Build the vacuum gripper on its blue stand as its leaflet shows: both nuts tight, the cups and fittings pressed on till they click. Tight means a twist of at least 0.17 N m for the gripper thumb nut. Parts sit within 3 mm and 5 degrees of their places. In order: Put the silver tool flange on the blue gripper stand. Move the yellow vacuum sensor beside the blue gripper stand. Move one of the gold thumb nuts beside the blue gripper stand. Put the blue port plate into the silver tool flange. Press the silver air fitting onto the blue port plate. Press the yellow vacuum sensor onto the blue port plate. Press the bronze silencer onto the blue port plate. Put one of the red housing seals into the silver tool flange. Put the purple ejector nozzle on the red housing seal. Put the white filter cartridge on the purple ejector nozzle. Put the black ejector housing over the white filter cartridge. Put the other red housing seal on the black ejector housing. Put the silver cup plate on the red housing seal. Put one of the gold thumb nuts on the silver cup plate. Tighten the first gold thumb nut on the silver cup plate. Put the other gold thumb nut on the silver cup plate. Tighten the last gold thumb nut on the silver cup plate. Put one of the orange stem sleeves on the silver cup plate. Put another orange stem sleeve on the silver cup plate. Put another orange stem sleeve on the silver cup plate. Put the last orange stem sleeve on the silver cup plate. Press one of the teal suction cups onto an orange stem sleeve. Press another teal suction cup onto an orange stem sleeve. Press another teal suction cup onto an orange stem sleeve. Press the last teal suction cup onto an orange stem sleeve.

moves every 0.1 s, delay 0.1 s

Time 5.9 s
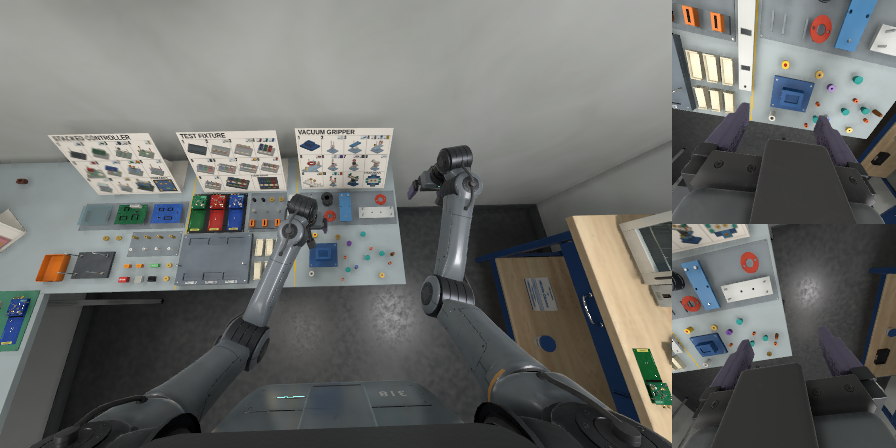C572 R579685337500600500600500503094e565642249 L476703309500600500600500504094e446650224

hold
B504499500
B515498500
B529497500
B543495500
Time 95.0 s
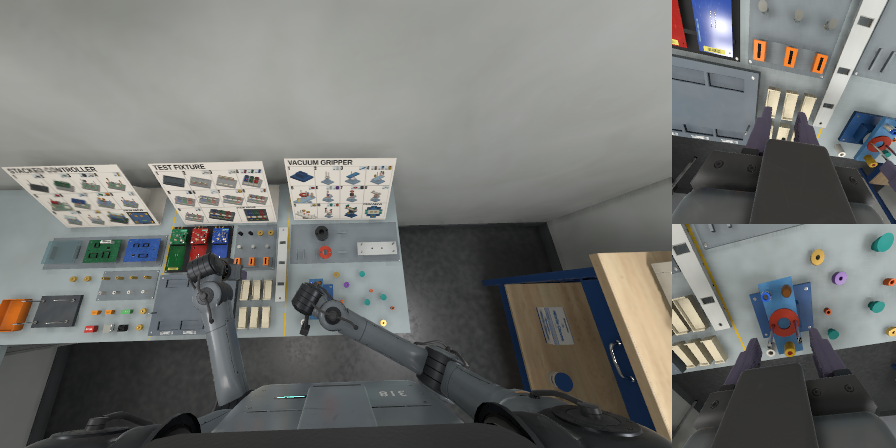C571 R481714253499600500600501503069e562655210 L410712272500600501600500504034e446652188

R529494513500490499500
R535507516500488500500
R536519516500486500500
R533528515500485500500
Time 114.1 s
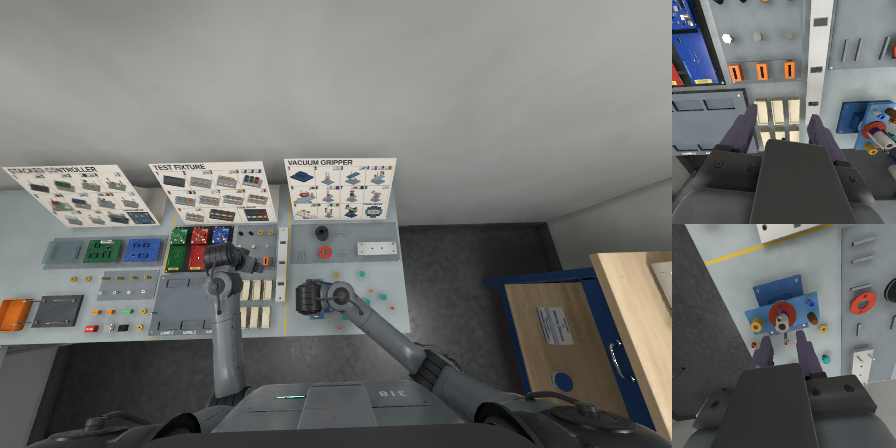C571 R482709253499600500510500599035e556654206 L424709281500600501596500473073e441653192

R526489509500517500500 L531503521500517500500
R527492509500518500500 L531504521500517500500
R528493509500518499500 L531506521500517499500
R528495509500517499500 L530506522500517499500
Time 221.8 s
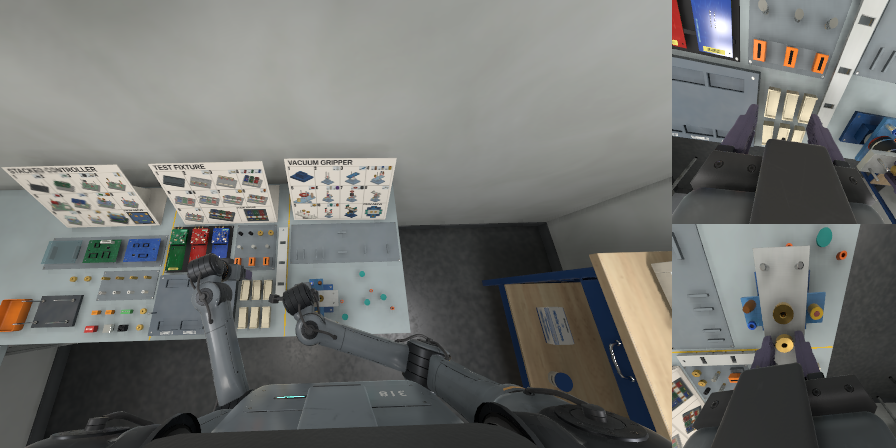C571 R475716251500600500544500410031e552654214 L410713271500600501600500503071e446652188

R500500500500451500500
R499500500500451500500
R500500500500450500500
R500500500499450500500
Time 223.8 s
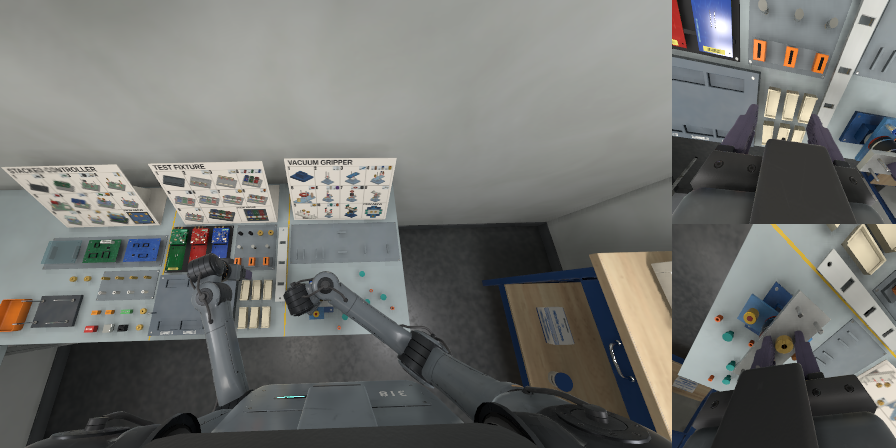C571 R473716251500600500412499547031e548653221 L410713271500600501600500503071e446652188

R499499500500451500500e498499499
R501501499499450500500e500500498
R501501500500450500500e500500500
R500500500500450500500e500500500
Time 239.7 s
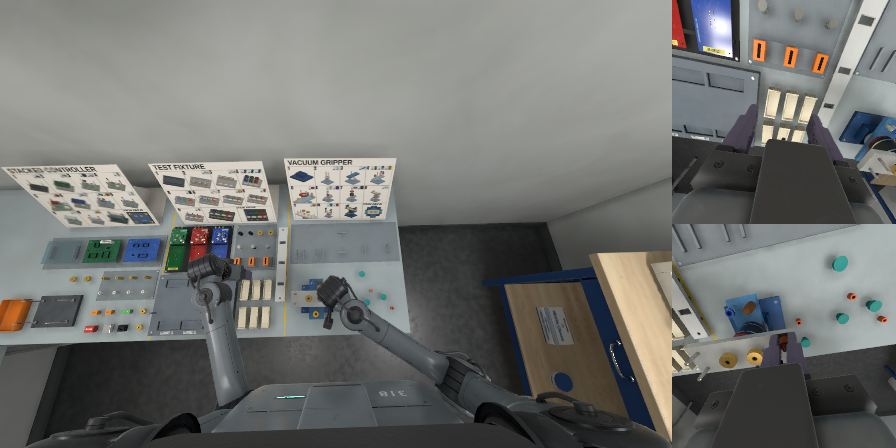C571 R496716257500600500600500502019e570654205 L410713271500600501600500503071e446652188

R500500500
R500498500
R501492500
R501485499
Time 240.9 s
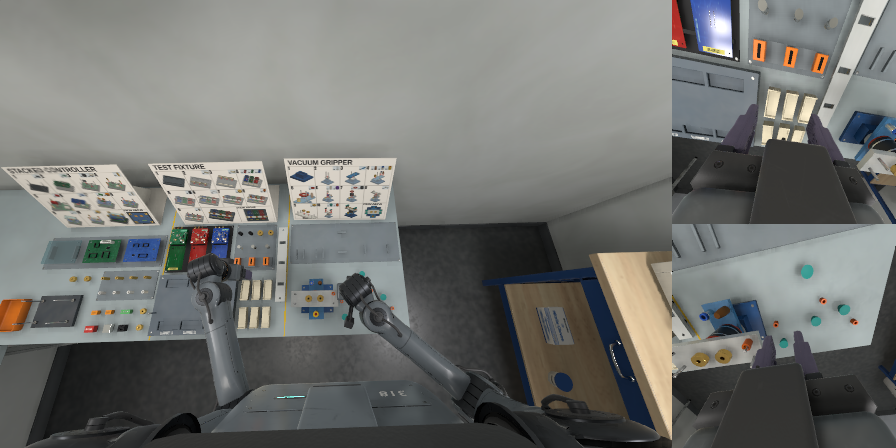C571 R516715258499600500600501502028e578651193 L410713271500600501600500503071e446652188

R535532503
R532533503
R528533503
R524532503e494499495
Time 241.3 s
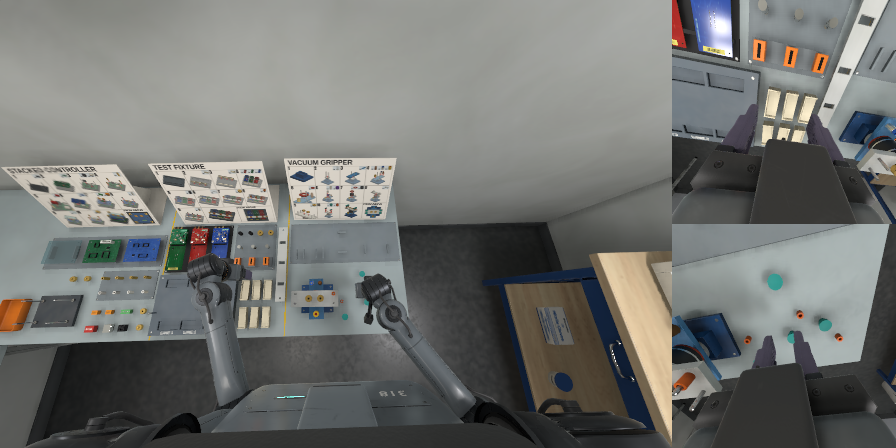C571 R531731259499600500600501502028e574649184 L410713271500600501600500503071e446652188

R517529502
R510525502
R504519501
R502512500
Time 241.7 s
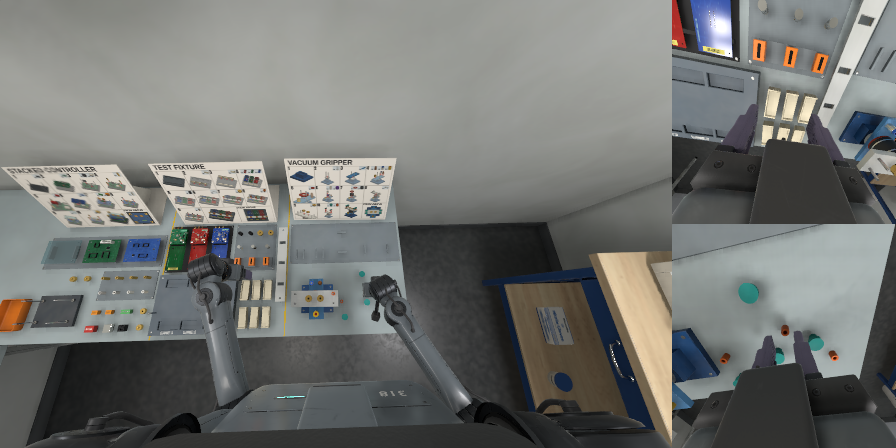C571 R535741260500600500600500502028e573650185 L410713271500600501600500503071e446652188

R501506500
hold
hold
hold
R500507500
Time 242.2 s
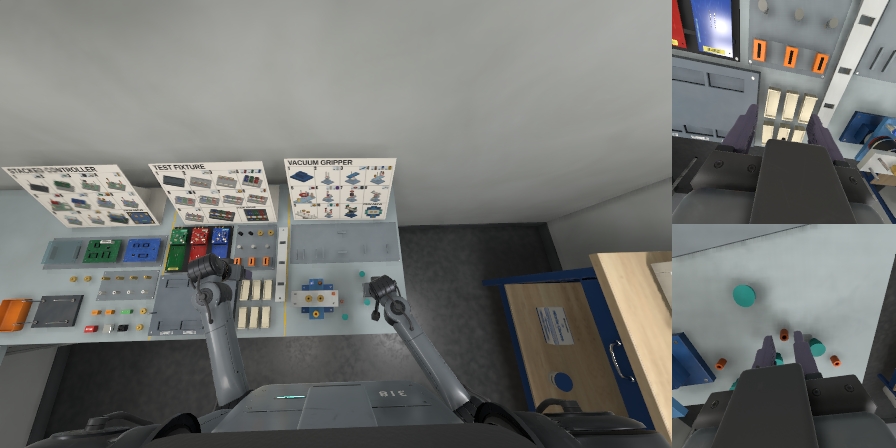C571 R535742260500600500600500502028e572650185 L410713271500600501600500503071e446652188

R500513500
R500513500
R500509500
R500505500
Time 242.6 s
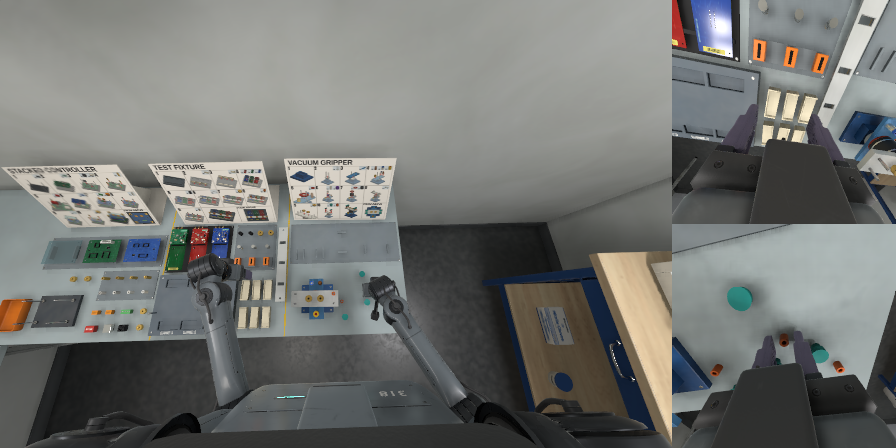C571 R535747260500600500600500502028e571651187 L410713271500600501600500503071e446652188

hold
hold
R500500500500500500472
hold
hold
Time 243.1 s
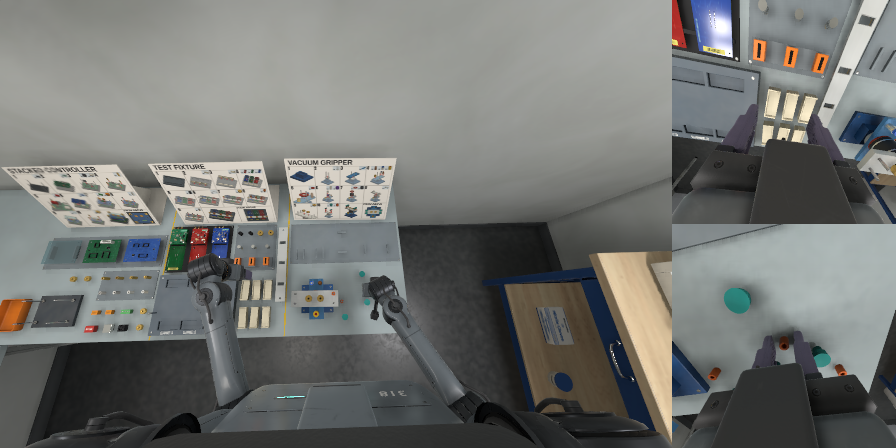C571 R535748260500600500600500502028e571651188 L410713271500600501600500503071e446652188

hold
hold
hold
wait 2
R499494500
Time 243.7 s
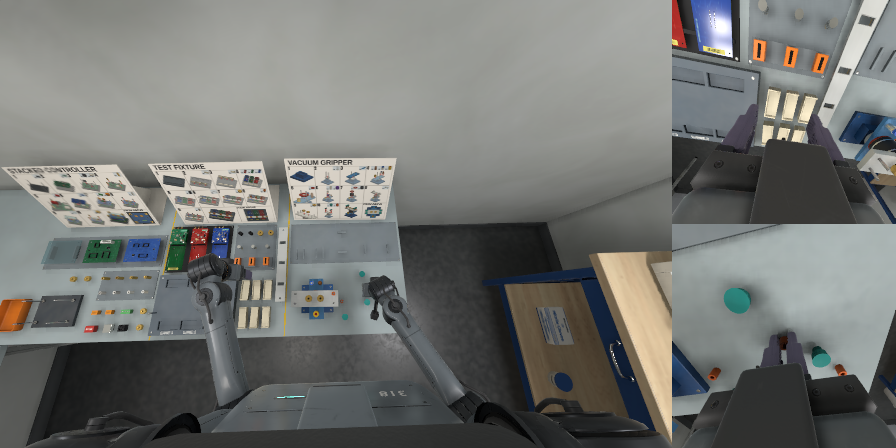C571 R535748260500600500600500502012e571651188 L410713271500600501600500503071e446652188

R498487500
R495479498
R490472496
R481466494
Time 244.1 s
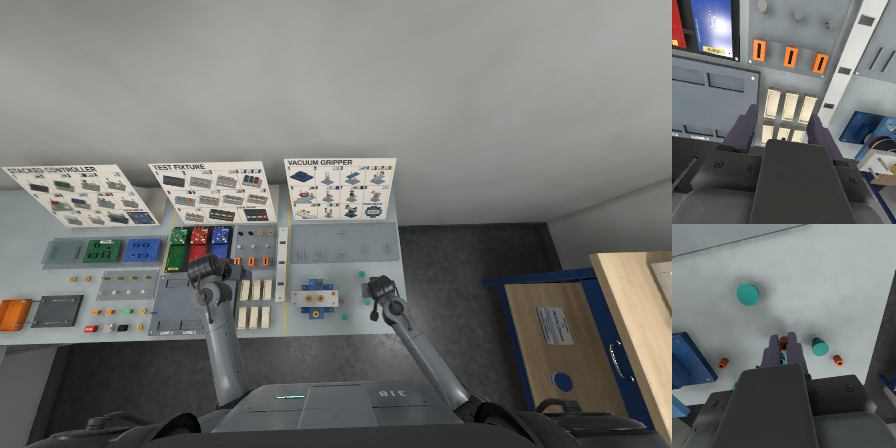C571 R533739259500600500600500502012e573650185 L410713271500600501600500503071e446652188

R474463493
R469462492
R466462491
R465464490
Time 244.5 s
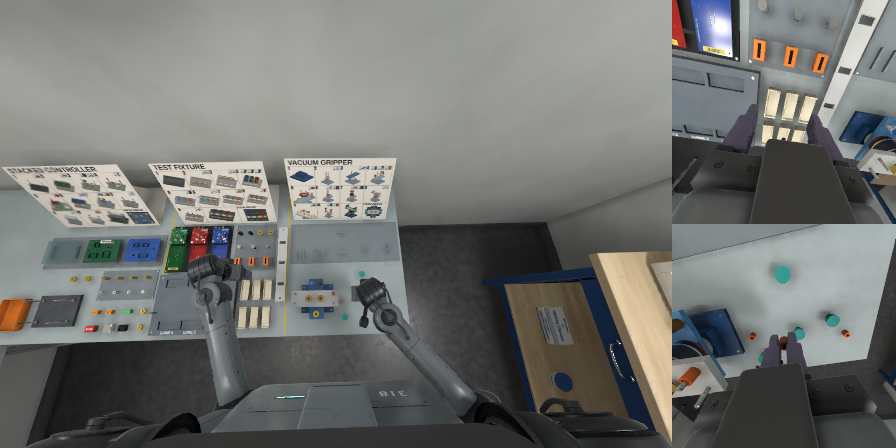C571 R520722256500600501600500502012e579650190 L410713271500600501600500503071e446652188

R465466489
R467469490
R468472491
R471478491
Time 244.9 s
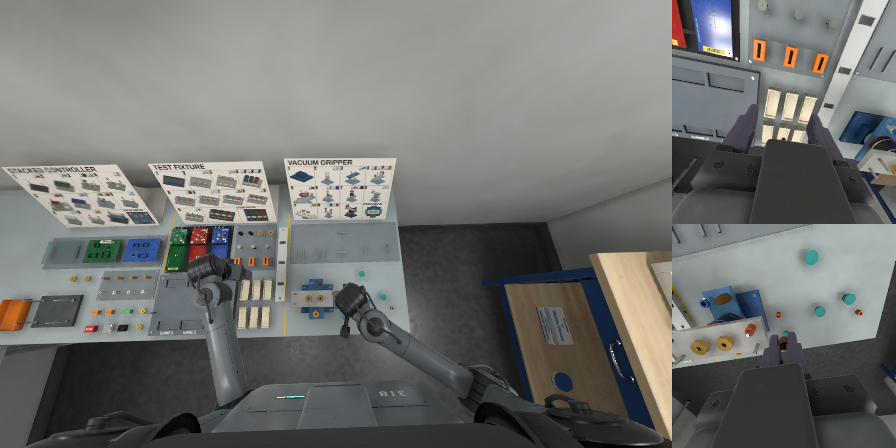C571 R505708251500600501600500502012e581652202 L410713271500600501600500503071e446652188

R474484492
R482495495
R490506497
R495510498
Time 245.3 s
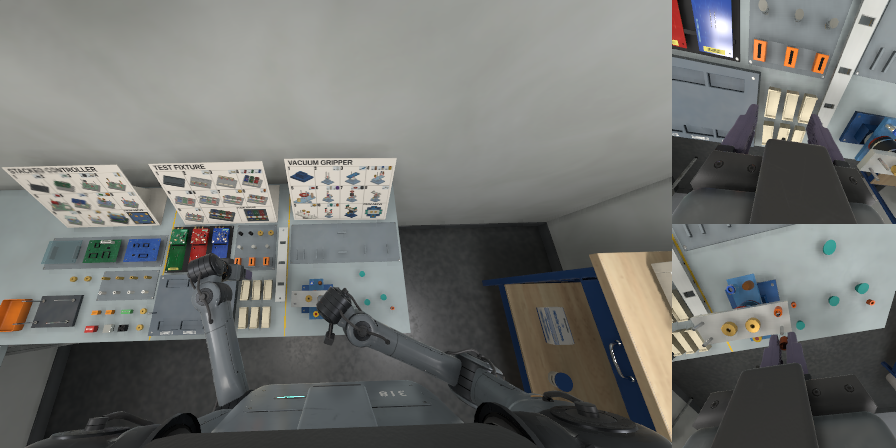C571 R497705249500600500600500502012e577653207 L410713271500600501600500503071e446652188

R499509499
hold
hold
R500501500
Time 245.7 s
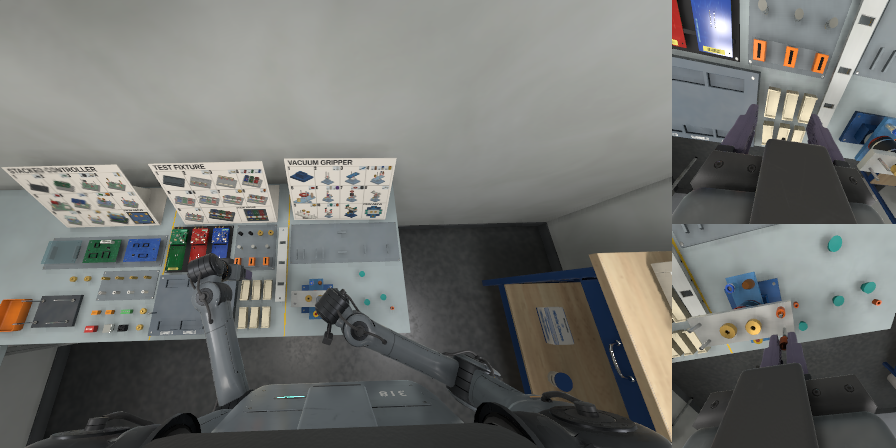C571 R496708249500600500600500502012e576653206 L410713271500600501600500503071e446652188

hold
hold
R500502501
R501504501
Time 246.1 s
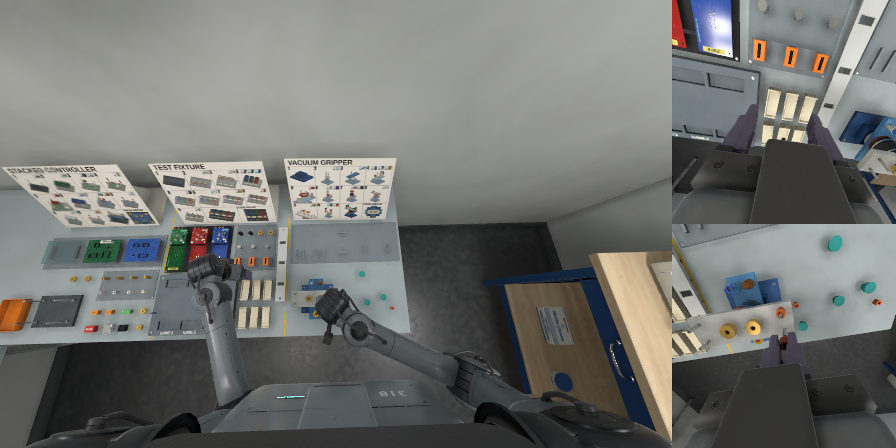C571 R496709249500600500600500502012e576653206 L410713271500600501600500503071e446652188

R501505500
R501504500
R500504500
R500503500
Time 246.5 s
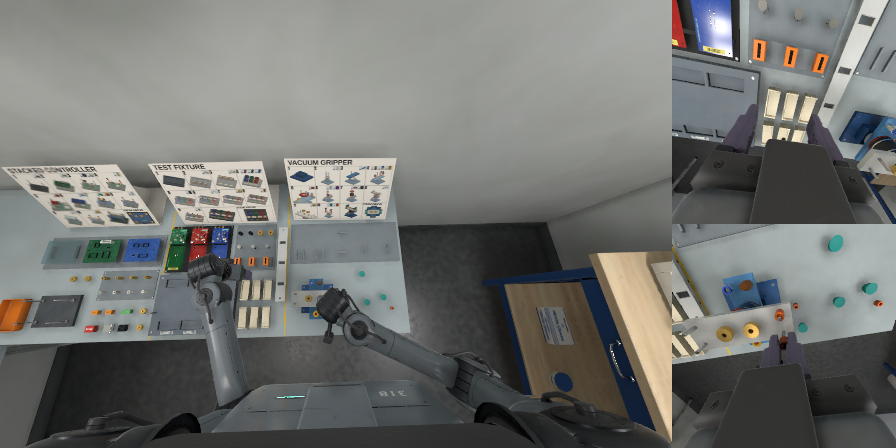C571 R497710249500600500600500502012e576653205 L410713271500600501600500503071e446652188

R500502500
hold
hold
hold
R500503500
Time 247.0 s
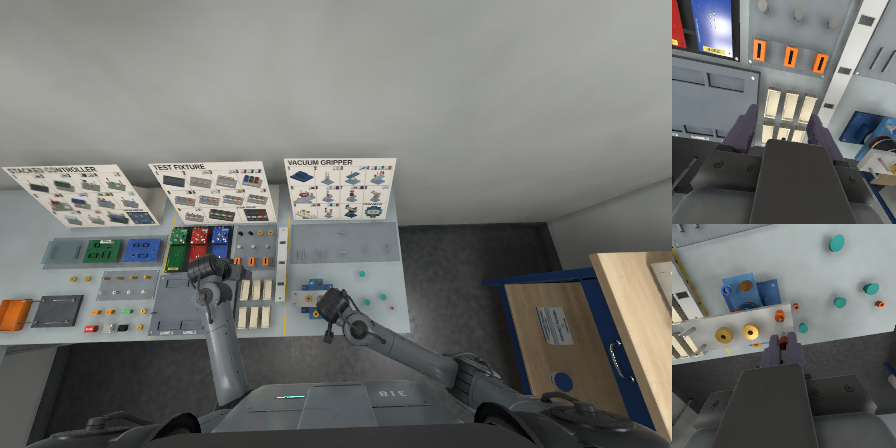C571 R497711249500600500600500502012e576653205 L410713271500600501600500503071e446652188

R500507500
R500510500
R500510500
R500508499
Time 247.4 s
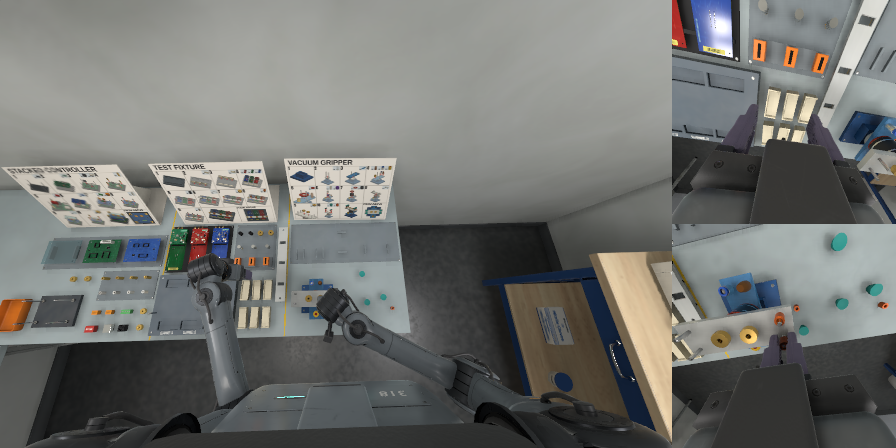C571 R497715249500600500600500502012e575653204 L410713271500600501600500503071e446652188

R500506499
R500503500
R500501500
hold
hold
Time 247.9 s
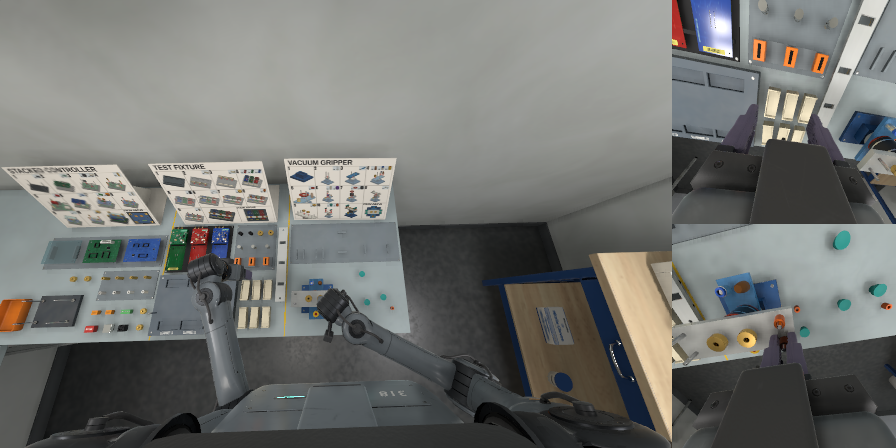C571 R497716249500600500600500502012e575653204 L410713271500600501600500503071e446652188

R500501500500500500514
R500501500500500500513
hold
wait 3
R500495500
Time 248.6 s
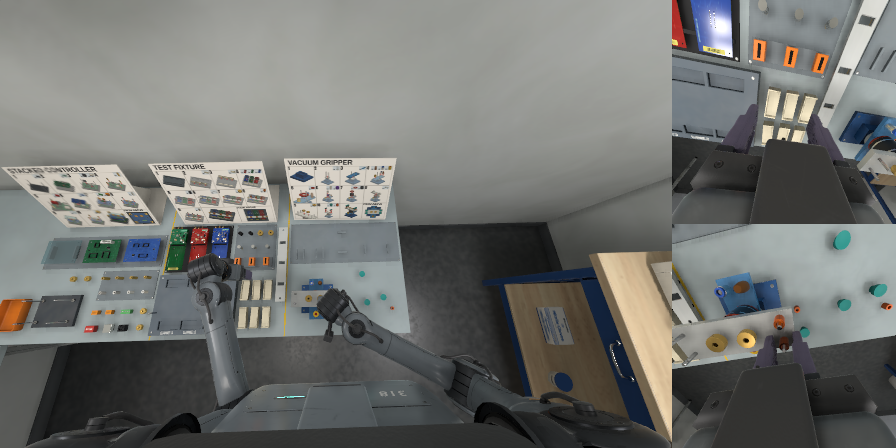C571 R497716249500600500600500502025e575653204 L410713271500600501600500503071e446652188

R500487501
R501480501
R504476500
R512481499500499500503
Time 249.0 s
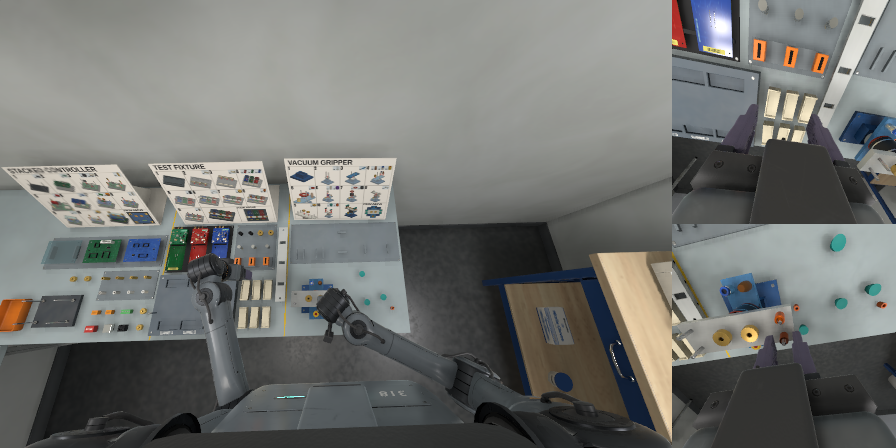C571 R497710249500600500600500502025e577653206 L410713271500600501600500503071e446652188

R525492498
R536503496
R544513496
R547519496
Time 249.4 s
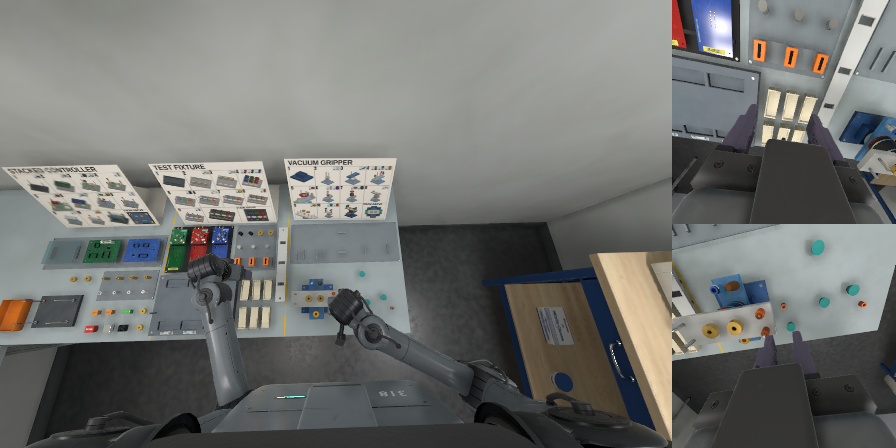C571 R509708248499600500600501503027e586649196 L410713271500600501600500503071e446652188

R547522495
R545524495
R544525495
R543527496
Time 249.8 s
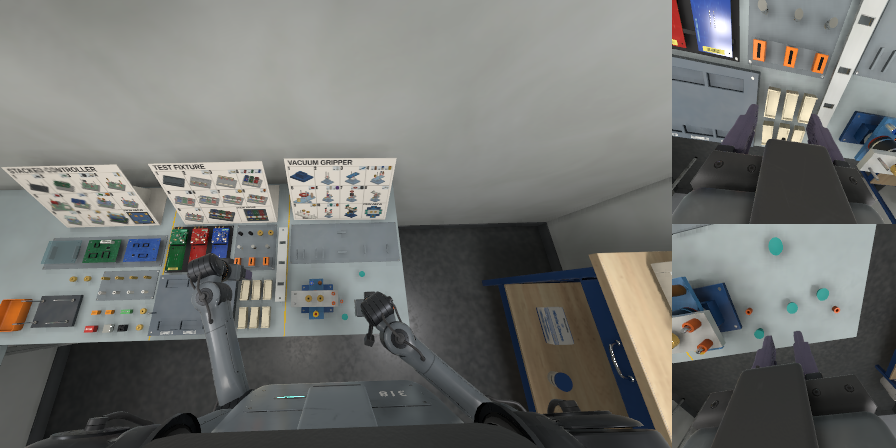C571 R532719245499600500600501503028e587643176 L410713271500600501600500503071e446652188

R542529496
R540530496e478493477
R535530497e483497488
R528528498
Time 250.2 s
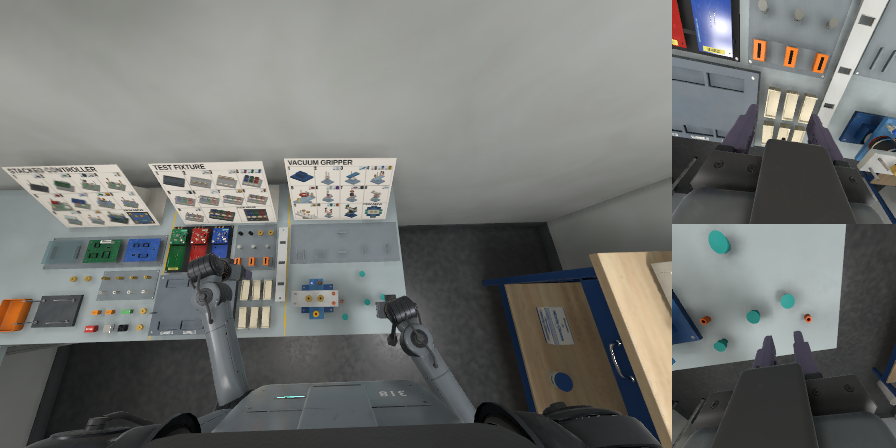C571 R548730244499600500600501503028e576639165 L410713271500600501600500503071e446652188

R519526498
R511522499
R504517501
R501510501
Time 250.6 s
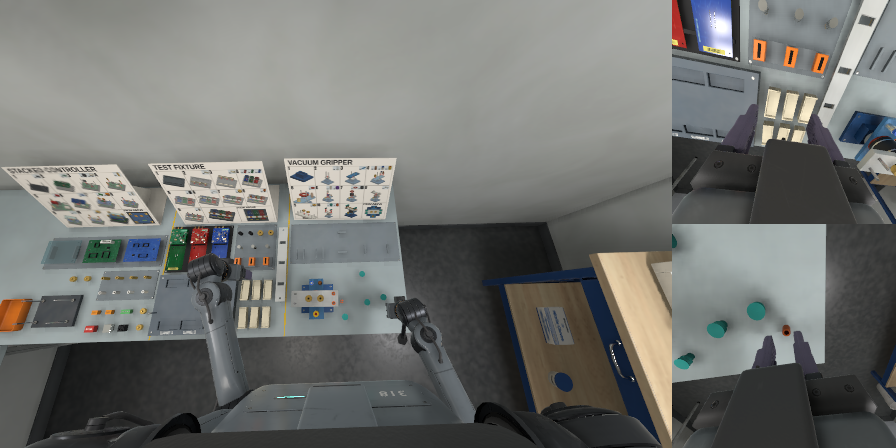C571 R555741243499600500600500503028e574641166 L410713271500600501600500503071e446652188

R500504500
hold
hold
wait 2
R500505500
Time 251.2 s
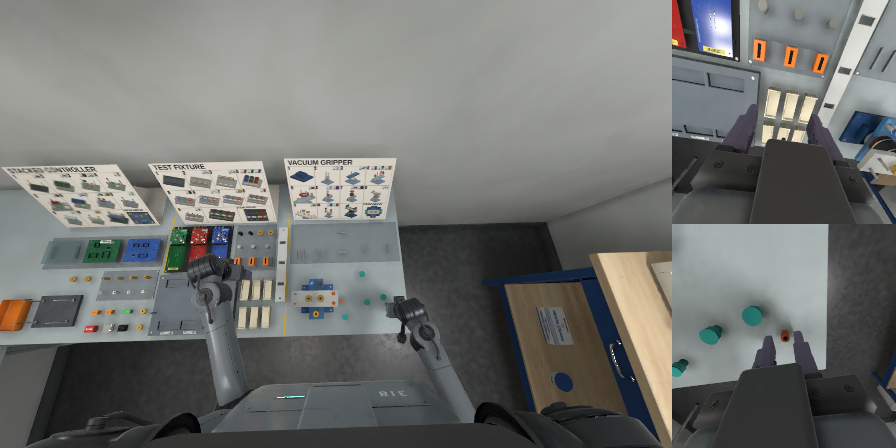C571 R556743243500600500600500503028e574641167 L410713271500600501600500503071e446652188

R500511500
R500511500
R501508500
R501504500
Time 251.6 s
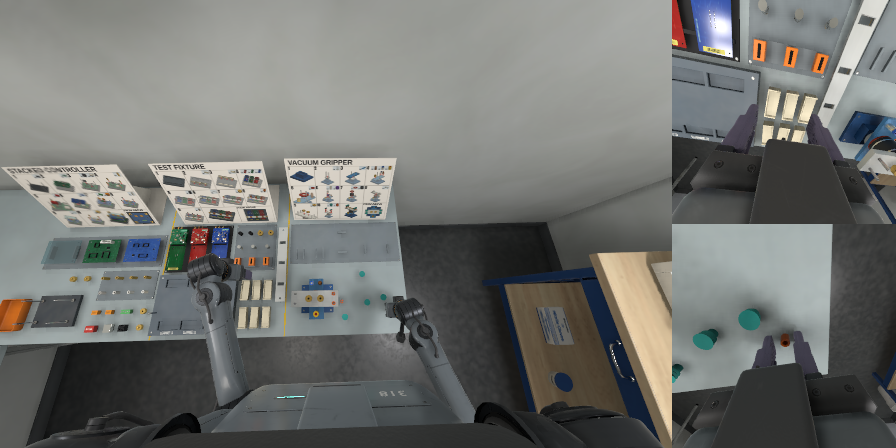C571 R556747243500600500600500503028e573642169 L410713271500600501600500503071e446652188

hold
R500500500
R500500500500500500472
hold
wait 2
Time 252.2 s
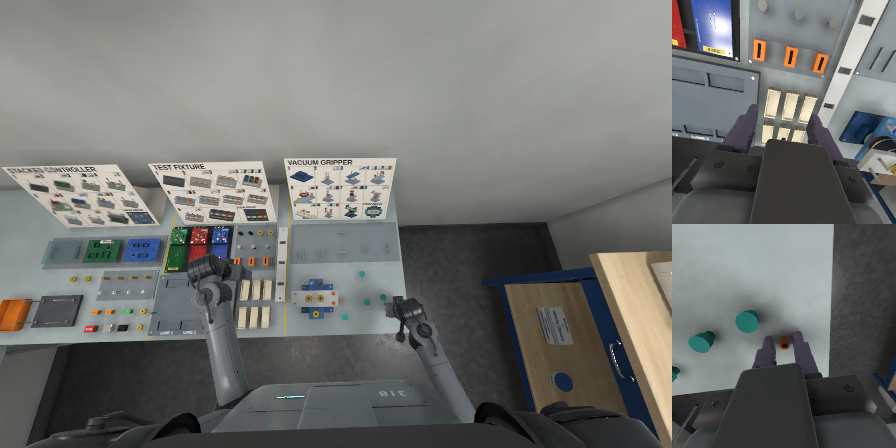C571 R556748243500600500600500503014e573642169 L410713271500600501600500503071e446652188

hold
hold
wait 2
R500493500
R499485500
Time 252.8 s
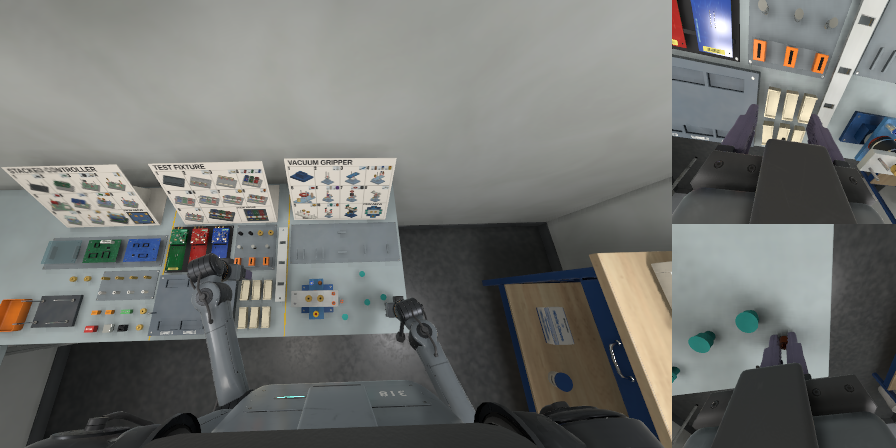C571 R556747243500600500600500503012e573642168 L410713271500600501600500503071e446652188

R492478500
R483473502500498500500
R471470505500497500500
R463468507499497500500
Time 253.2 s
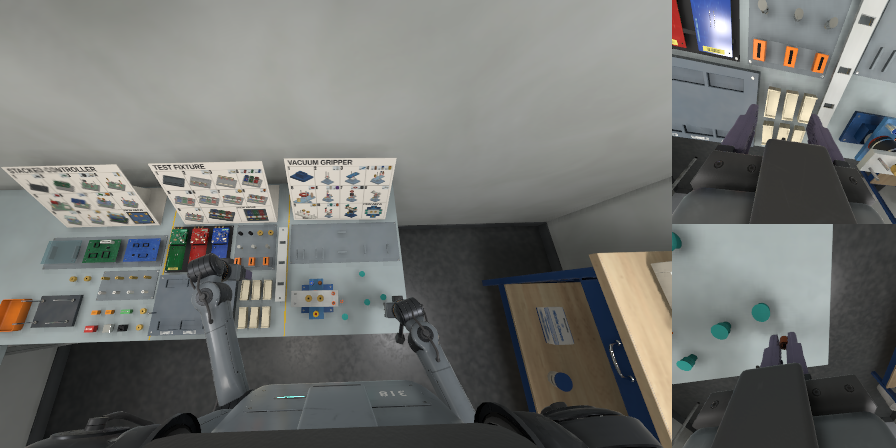C571 R550737244500600501600500505012e576640166 L410713271500600501600500503071e446652188

R457470507499496500500
R456472507500496500500
R455473506500497500500
R454474505500497500500
